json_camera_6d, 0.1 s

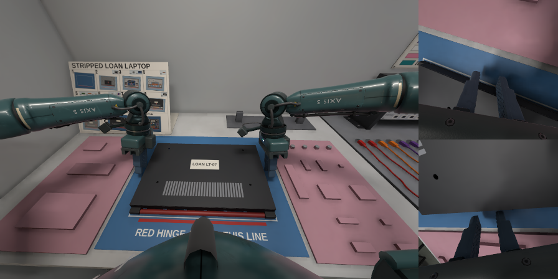R 195 99 450, 10 93 37, 6 -37 93, 23. L -225 90 461, -12 92 37, -1 -38 93, 25. Base. Head -2 41. Camera 402, 0 -75 -66
{"right": {"position": [0.195, 0.099, 0.450], "rotation": [-0.993, 0.066, 0.095, 0.064, -0.374, 0.925], "gripper": 0.023}, "left": {"position": [-0.225, 0.090, 0.461], "rotation": [-0.993, -0.107, -0.053, -0.009, -0.378, 0.926], "gripper": 0.025}, "base": [0.000, 0.000, 0.000], "head": [-0.041, 0.719]}

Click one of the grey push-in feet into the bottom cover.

{"right": {"position": [0.196, 0.094, 0.446], "rotation": [-0.993, 0.065, 0.096, 0.065, -0.374, 0.925], "gripper": 0.023}, "left": {"position": [-0.227, 0.084, 0.456], "rotation": [-0.993, -0.107, -0.053, -0.009, -0.378, 0.926], "gripper": 0.025}, "base": [0.000, 0.000, 0.000], "head": [-0.040, 0.719]}
